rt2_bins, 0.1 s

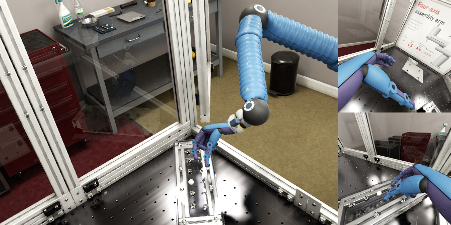R 857 -391 159, 68 9 -73, 13 -99 0, 20, tips 16 16 144, 15 65 142, 7 36 80, -9 32 71. L 786 66 339, 66 -63 -40, -67 -74 6, 116, tips 15 27 139, 23 -111 142, 6 -111 142, -11 -111 137. Camera 1356 203 909, -45 -68 -58, -78 61 -11

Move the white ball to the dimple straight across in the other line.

0 135 128 123 128 128 128 216 128 128 128 128 128 128 128 128 128 128 128 128 128 128 128 128 128 128 0 128 128 128 128 128 128 128 128 128 128 128 128
